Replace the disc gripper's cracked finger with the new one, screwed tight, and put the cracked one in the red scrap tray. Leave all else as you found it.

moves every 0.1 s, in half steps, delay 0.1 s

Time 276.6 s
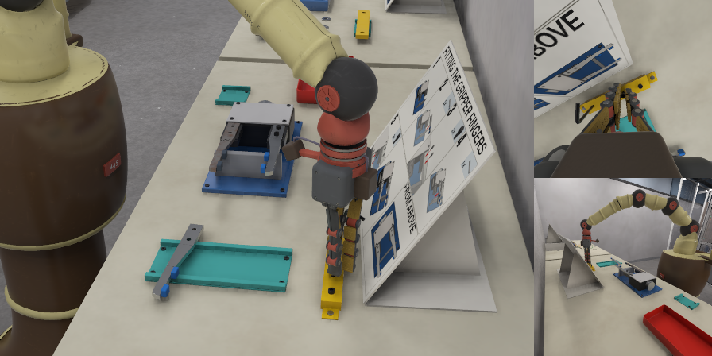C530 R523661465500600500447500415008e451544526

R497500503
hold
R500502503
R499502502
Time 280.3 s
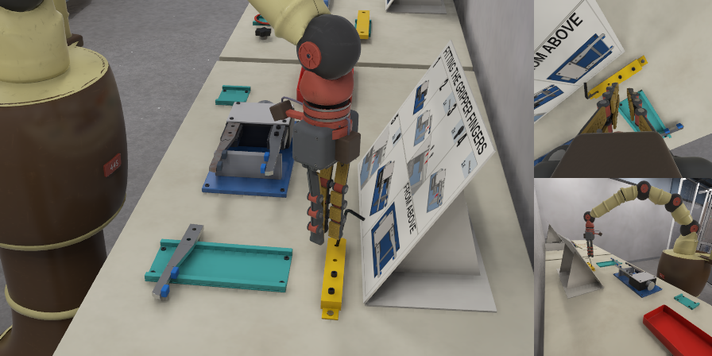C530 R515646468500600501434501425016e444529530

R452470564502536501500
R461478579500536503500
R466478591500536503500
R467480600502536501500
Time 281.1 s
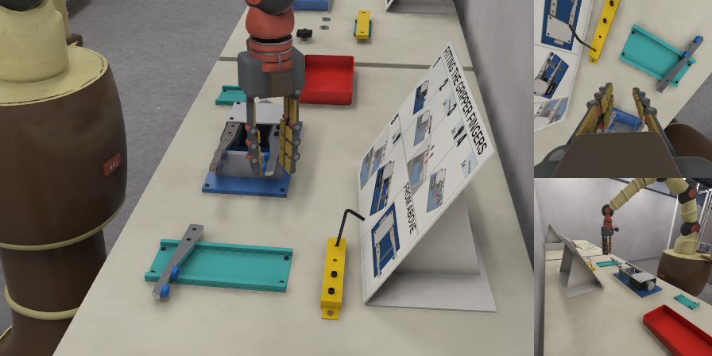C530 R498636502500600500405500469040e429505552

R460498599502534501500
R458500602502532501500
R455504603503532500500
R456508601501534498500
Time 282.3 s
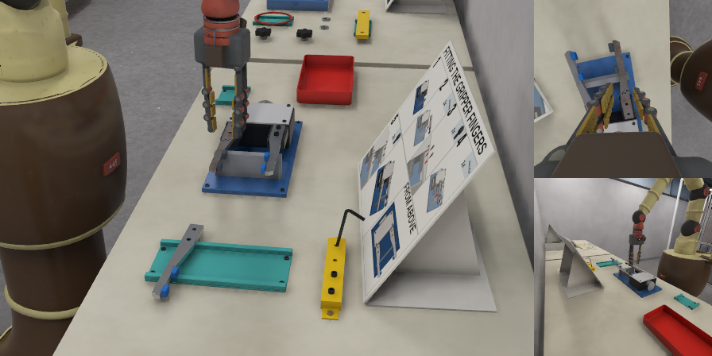C530 R477645552500600500405500530040e417494575

hold
hold
hold
hold
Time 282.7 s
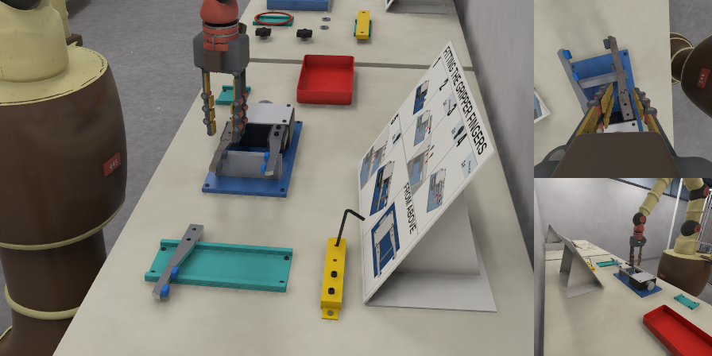C530 R477648553500600501405500533040e418495575

hold
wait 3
R497498497
hold
R497498497
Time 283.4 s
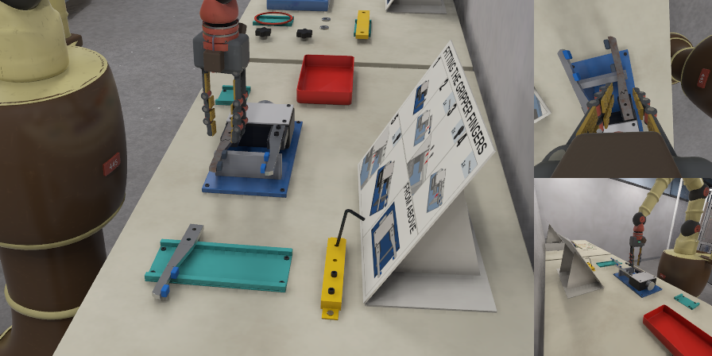C530 R477648553500600501405500533040e418495575

hold
hold
R497502497498500499496
R497508497498500499493
R497510500500500500500
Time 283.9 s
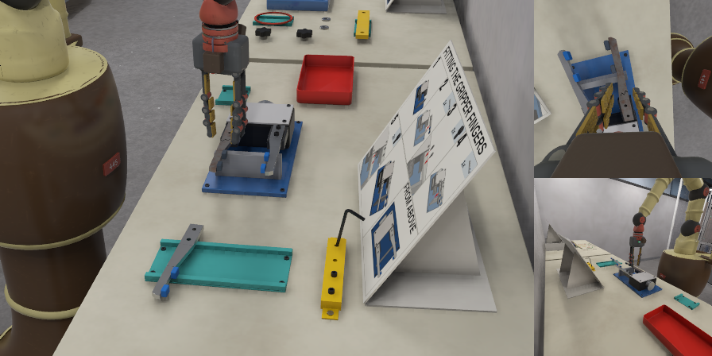C530 R476649553500600500405500533040e418495575

R499510502500500500490
R499510502
R497510500
R496508499
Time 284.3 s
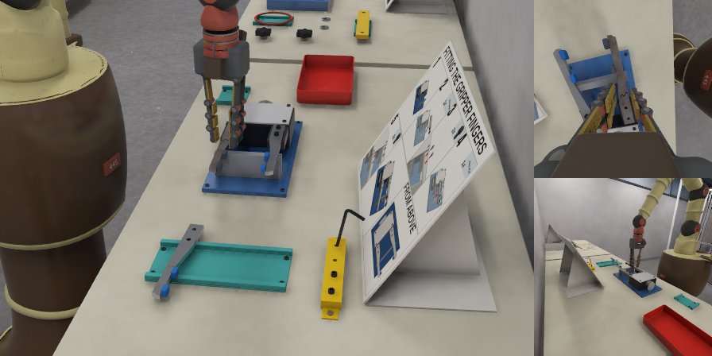C530 R477652553500600500405500532030e420497574

R496504499
hold
hold
R498498499500500500485
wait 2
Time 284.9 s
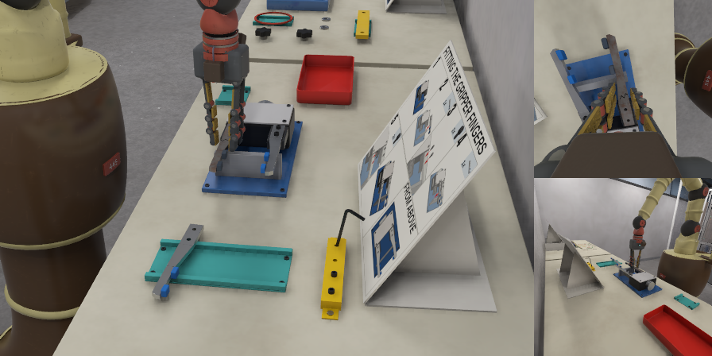C530 R476653553500600500405500533030e421497574

hold
hold
R496498499
hold
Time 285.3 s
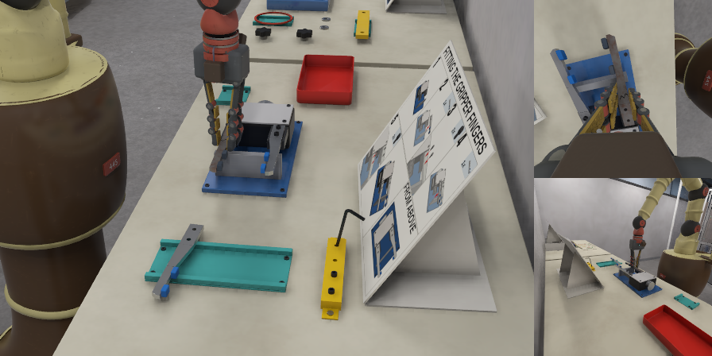C530 R476653553500600500405500532021e421498574

hold
R498496499500500500493
R498496499500500500504
hold
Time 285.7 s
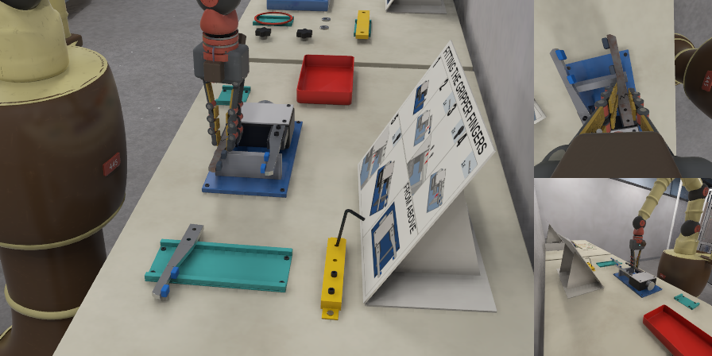C530 R476653553500600500405500532021e421498574

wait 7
R498494499
R497490500
R497484500
R497478497501502498500
R497476497
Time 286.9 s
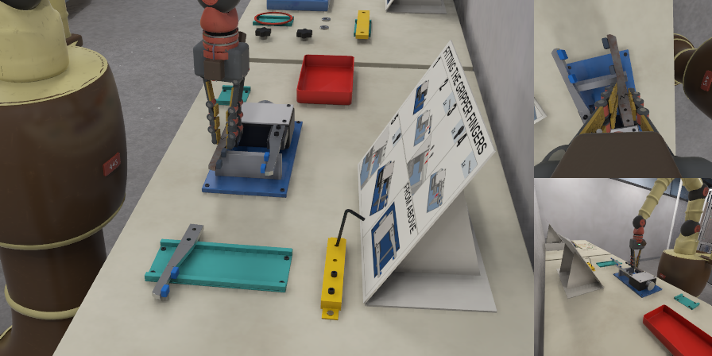C530 R476652553500600500405500532021e420497574

R497472500
R499464502
R500460503
R505464509
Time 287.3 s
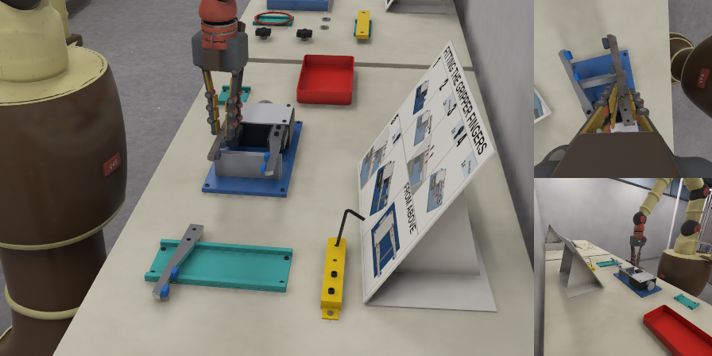C530 R476646553501600500406500533021e416494576

R509468520
R522472539
R531476559
R540484577
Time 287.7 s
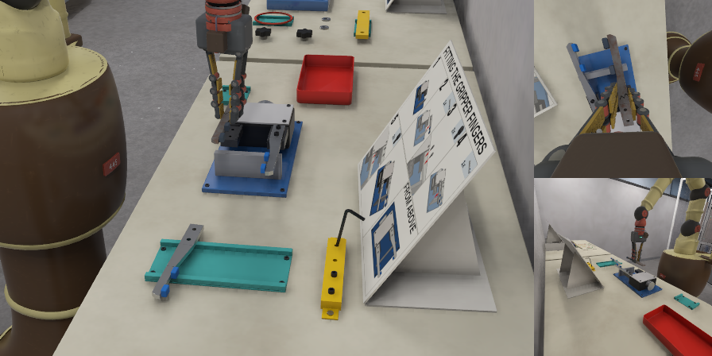C530 R479640558500600500406500533021e413492579

R544490585
R544492582
R543490577
R540494574
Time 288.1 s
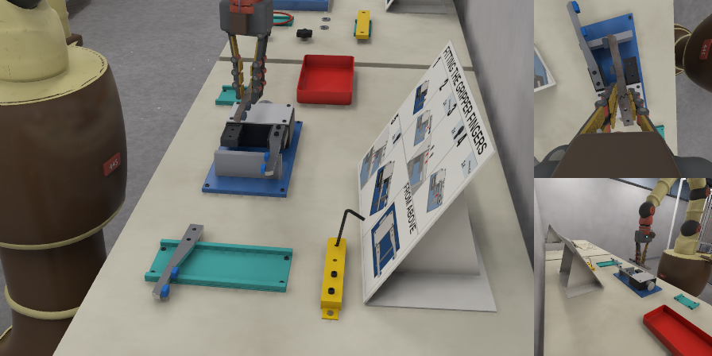C530 R489638575500600499406500533021e417492586

R540496574
R537500574
R536498576
R538496577
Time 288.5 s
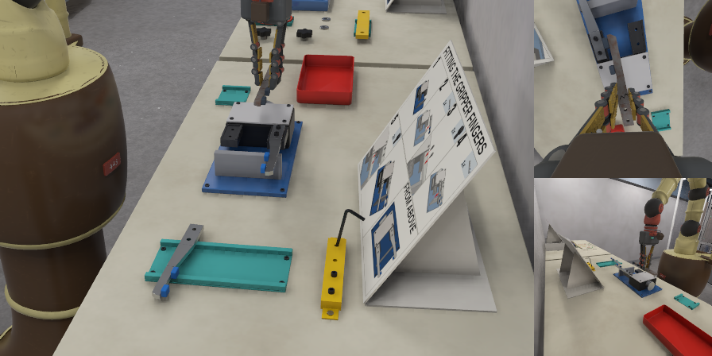C530 R497637590500600500405500533021e423494592

R539494579
R541496580
R541498580
R541498580
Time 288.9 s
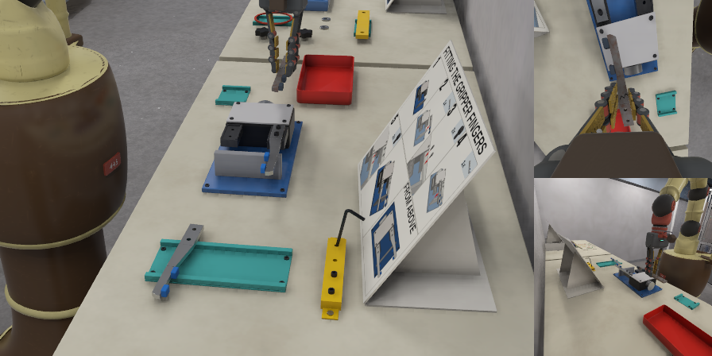C530 R507638609500600500406500533021e430498599

R540498577
R539498576
R539500576
R539502579
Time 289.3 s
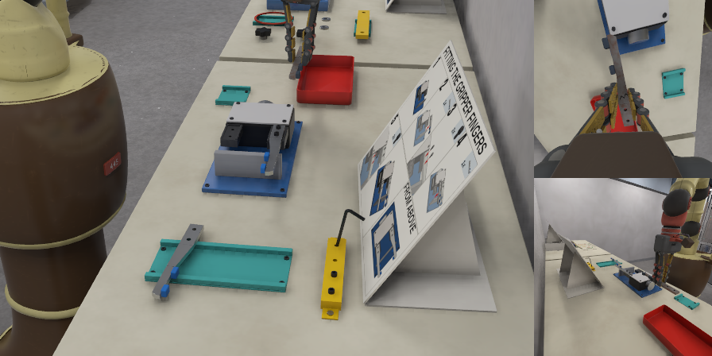C530 R516638626500600500405500533021e437502607

R541504583
R540510587
R541516588
R538522580
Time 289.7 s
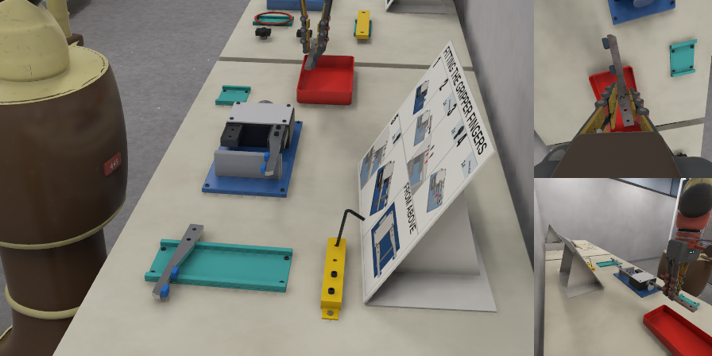C530 R525640645500600500406500533021e444510616

R531526569
R519530549
R512534530
R504542514
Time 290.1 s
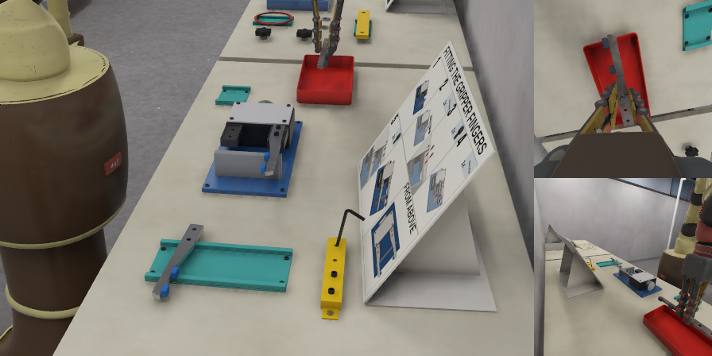C530 R532647660500600500406500533021e451519625

R502548507
R500546503
R496542502
R494530501
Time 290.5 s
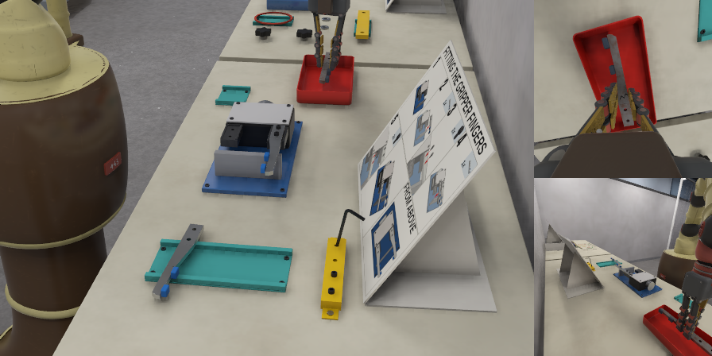C530 R534658663500600500405500533021e455526627

R497520500
R498506499
hold
hold
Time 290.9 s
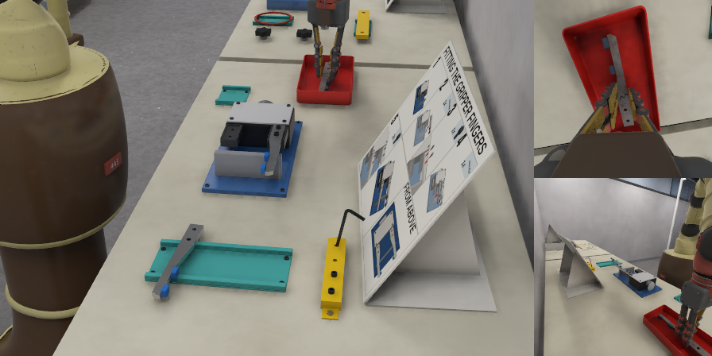C530 R533664663500600500405500533021e457529628

hold
R497498500
R497502500
R498504499
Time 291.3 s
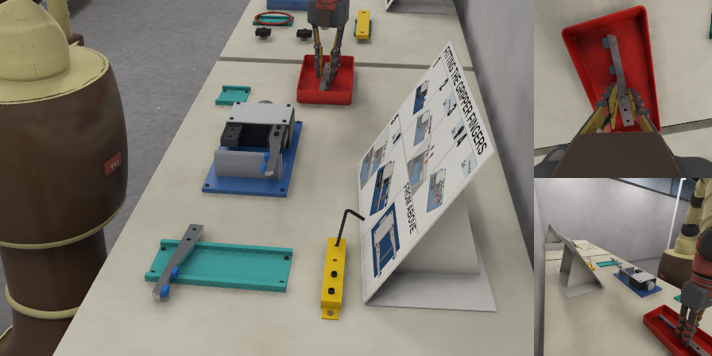C530 R533664663500600501405500533021e457529628

R498504499
R498502499
R496500499
R496500499
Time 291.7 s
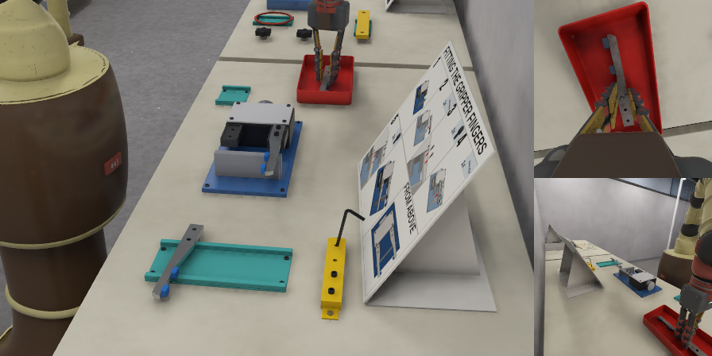C530 R533666663500600501405500533021e458531629

hold
R497498497
R497498497
R498500499
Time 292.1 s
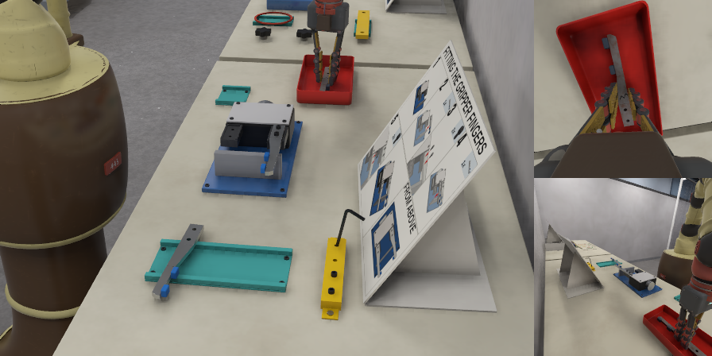C530 R533667663500600501405500533021e458531629

R497500500
R496494499
R497494500
hold
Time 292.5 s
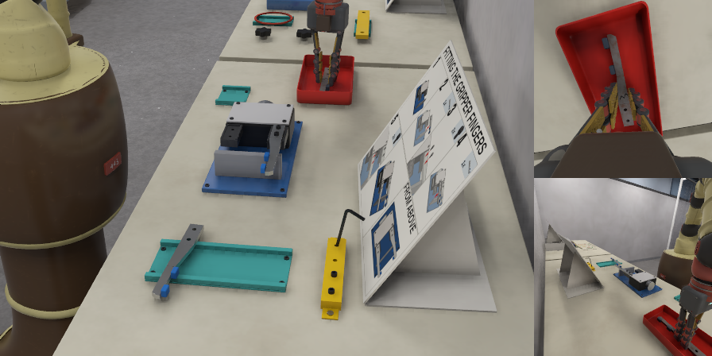C530 R533667663500600500405500533021e458531629

hold
hold
R497494497
R497496497500500500517
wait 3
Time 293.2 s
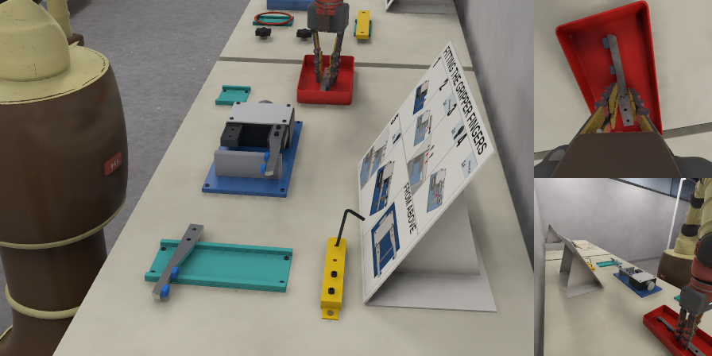C530 R533667663500600500405500533021e458531629

hold
hold
hold
hold
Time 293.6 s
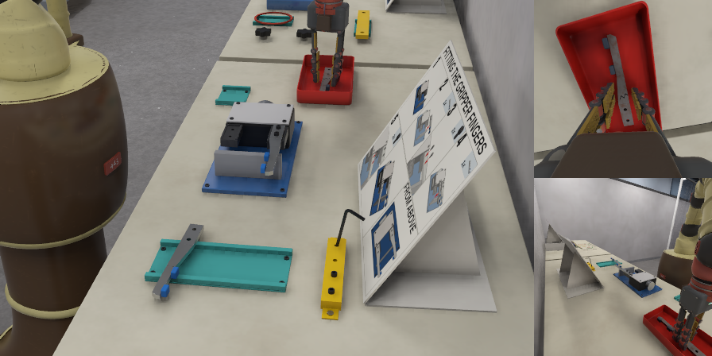C530 R533667663500600500405500533038e458531629

hold
R497490500
R496480499
R497468497
R497462497
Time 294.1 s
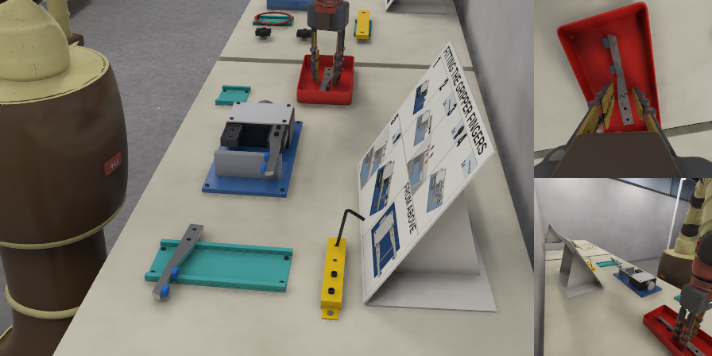C530 R533665663500600500405500533038e457530629

R498456499
R496452499
R494452498
R494454495
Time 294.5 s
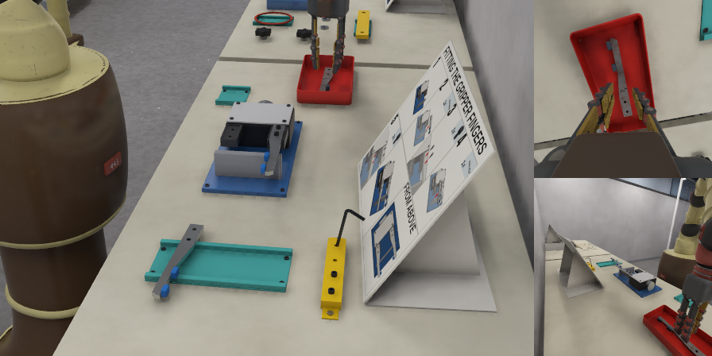C530 R533657663500600501406500533038e455525627

R488454477
R477454458
R466456434
R459458415
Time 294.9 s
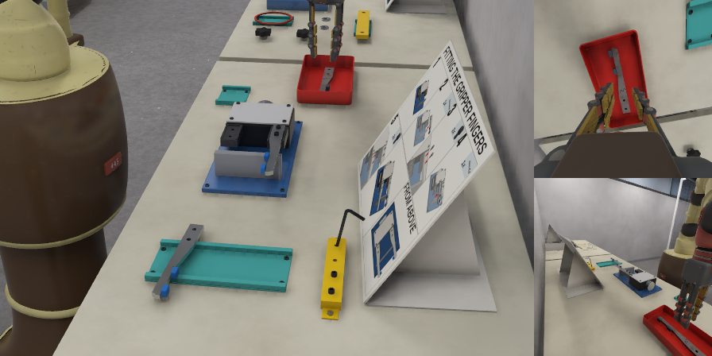C530 R531649660500600500406500533038e450518624

R454468408
R454476411
R456484418497498500500
R459486420
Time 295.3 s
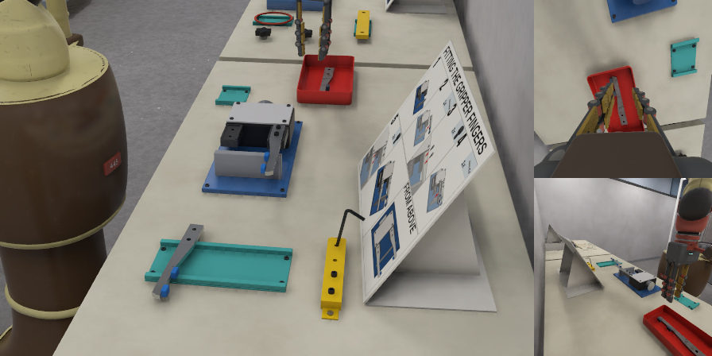C530 R522641640501600501406501533038e442508613

R458486419
R455486416
R454488414
R456488412
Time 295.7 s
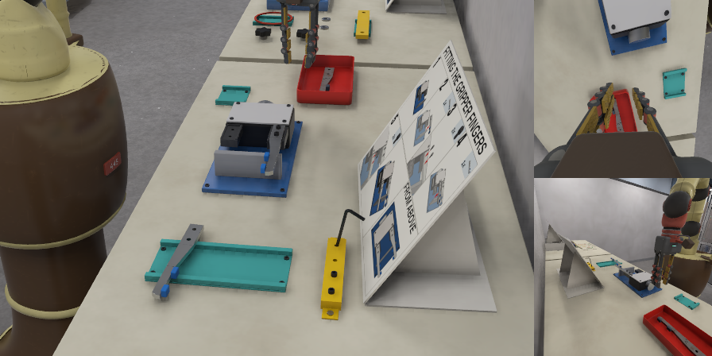C530 R513639622501600501405501532038e434501605

R456488412
R456490412
R457492413
R460492413
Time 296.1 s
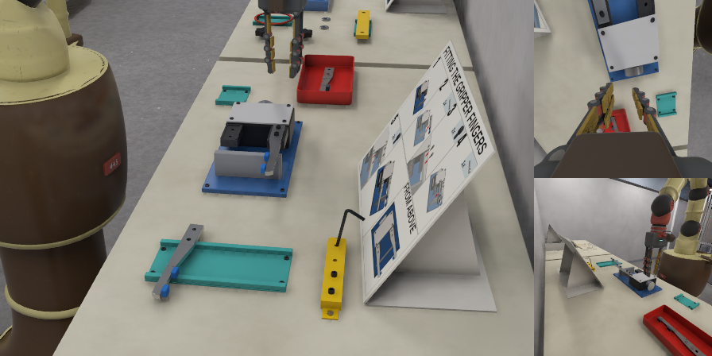C530 R504637603501600501405501532038e427496596

R460490413
R459492412
R459494412
R461496411
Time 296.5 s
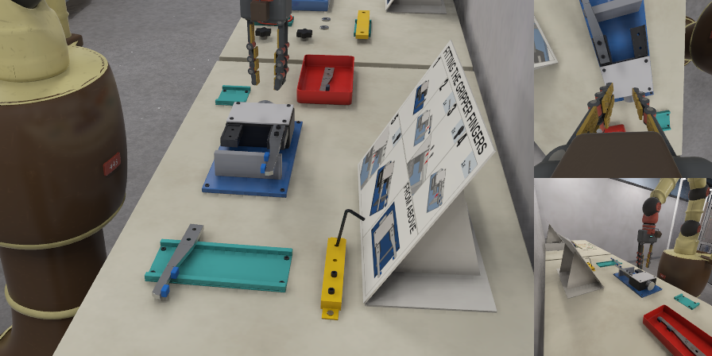C530 R496636585501600501405501532038e421493589

R463498410499502502500
R465500410
R464502408497504500500
R463502410
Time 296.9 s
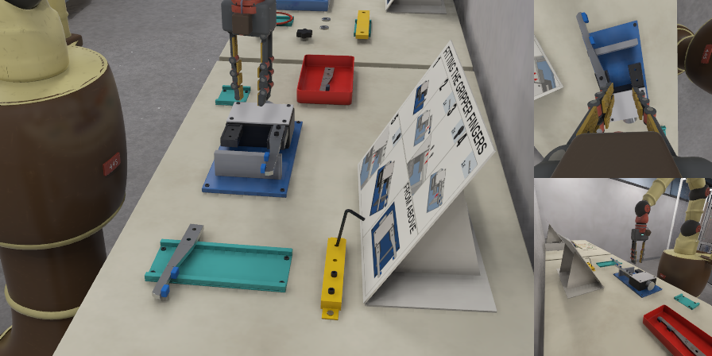C530 R488636566501600501406500533038e416492582

R463502410497502500500
R464502411499502502500
R465504410499504502500
R468504407
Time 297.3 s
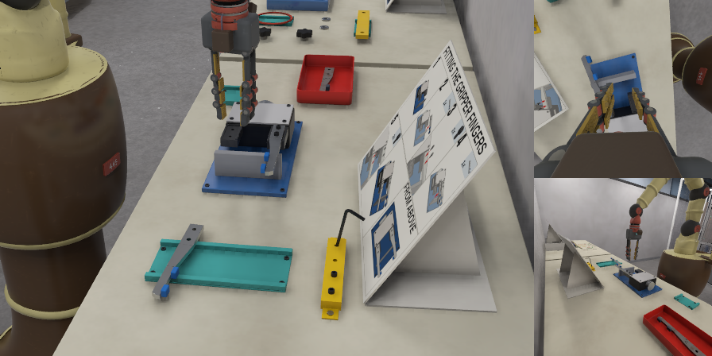C530 R481637546501600501406501535038e414492574

R468506407497502500500
R470504408497502500500
R470506411497504500500
R471508412
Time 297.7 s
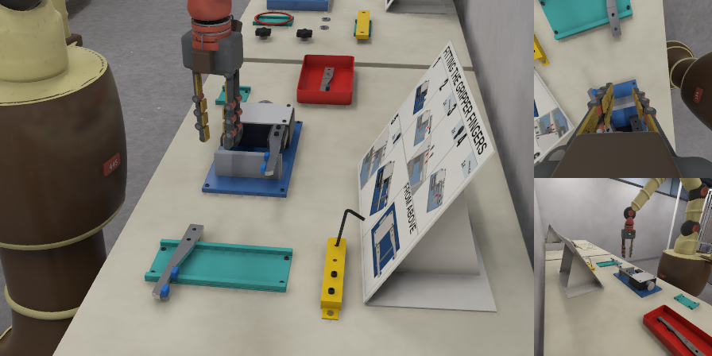C530 R474639527501600501407501537038e413494566

R472510415
R474510414497502500500
R474512412
R477516411
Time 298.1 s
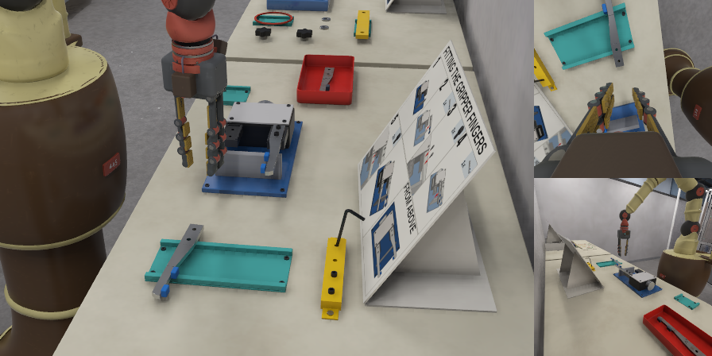C530 R469641508501600501408501539038e414497556

R480524417
R482530424
R487532437
R488530451
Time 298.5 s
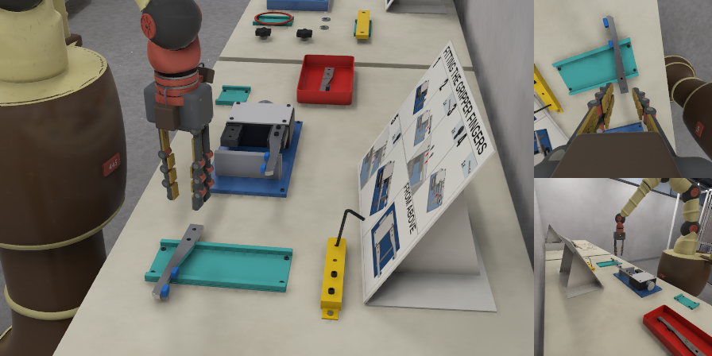C530 R464647490501600501408501539038e415503545

R491528467
R492528478
R493530486
R495530491
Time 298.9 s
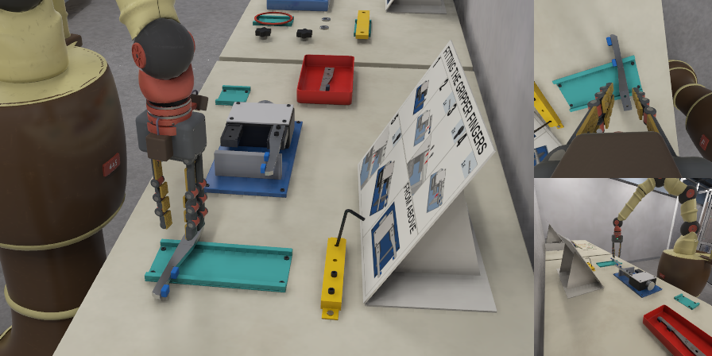C530 R462654482501600500408501539038e417508538

R498524493
R498518496500500500500
R498508499
hold
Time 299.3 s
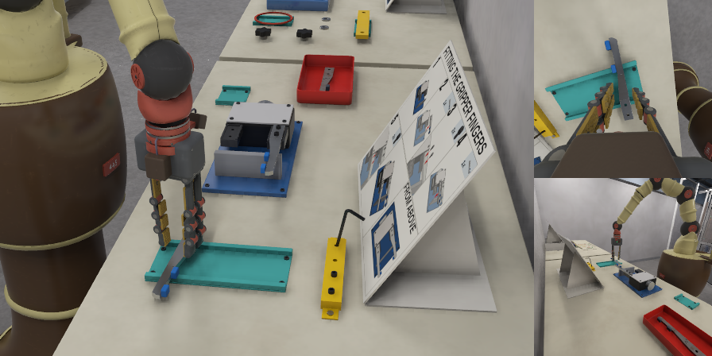C530 R462660480501600500408501539038e419512534

hold
hold
hold
hold
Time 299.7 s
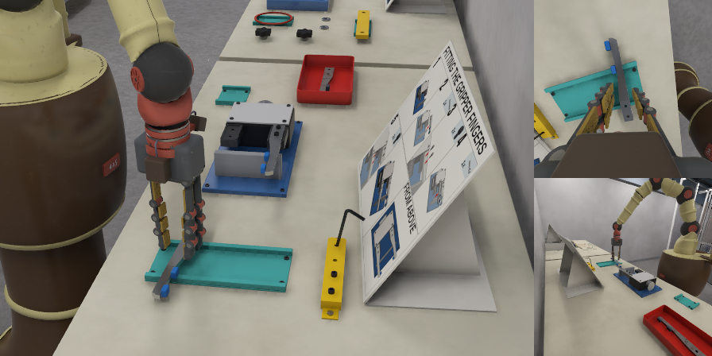C530 R462660479501600500408501539038e419512534

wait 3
R501496506
hold
R499496504
hold
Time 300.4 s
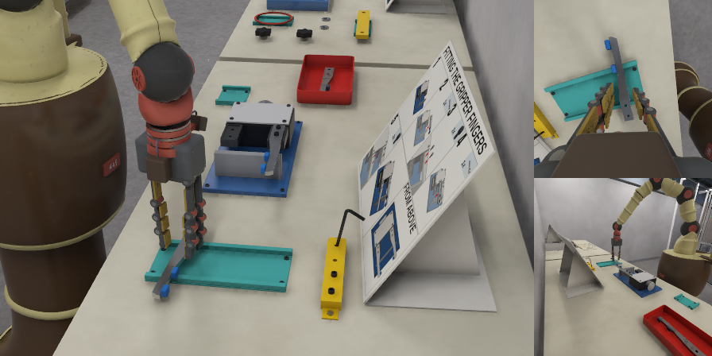C530 R462660480501600500408501539038e419512534

hold
R499500502500500500503
R497506503500500500495
R499510504
R499512504498500499492
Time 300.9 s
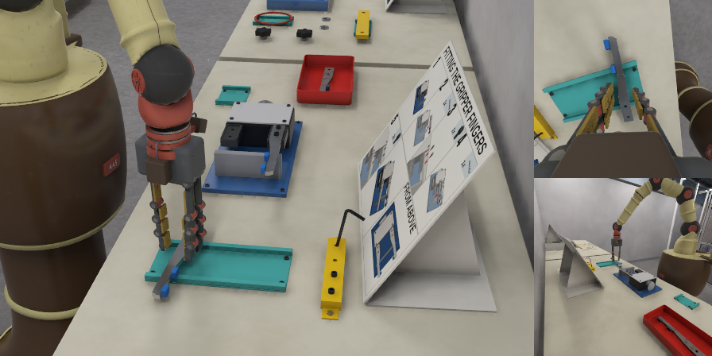C530 R462662480501600501408500539038e419513534

R499510504
R497508503500500500500
R497506503
R499504502
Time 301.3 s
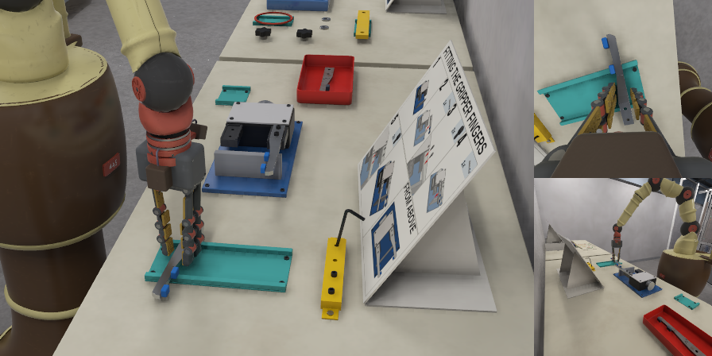C530 R462665480501600500408501539030e420514533

R500500503
hold
R499496504500500500485
hold
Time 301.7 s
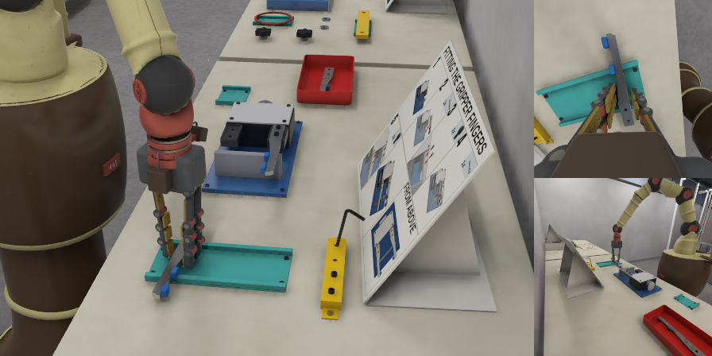C530 R462665480501600500408501539030e420515533

R499496502
hold
hold
hold
hold
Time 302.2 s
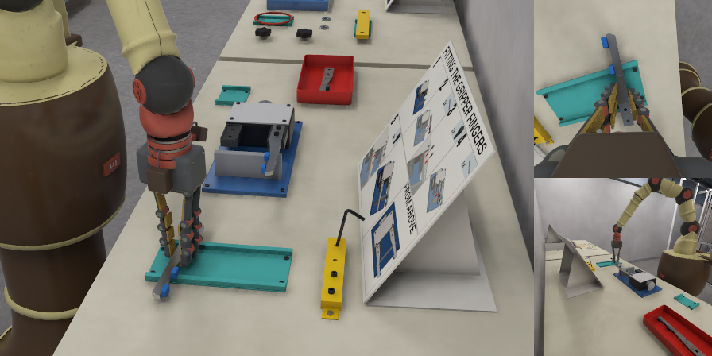C530 R462665480501600501408501539021e420515533

hold
R499496502500500500493
R499496502500500500504
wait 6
R499494504
R499490504
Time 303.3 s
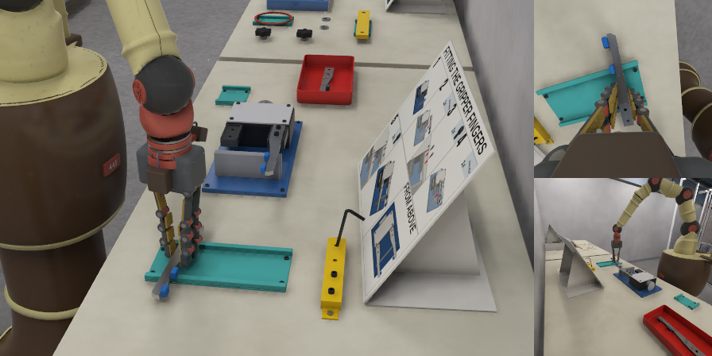C530 R462665480501600501408501539021e420515533

R497484503
R499476502
R499468504
R501458506
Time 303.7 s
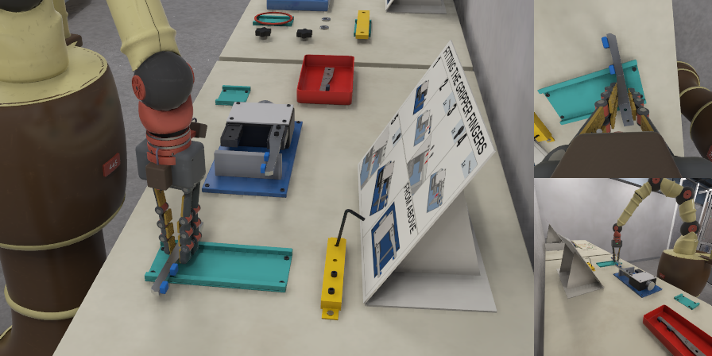C530 R462663480501600501408501539021e419514534

R501448514
R502442523
R506440546
R510444570499498502500
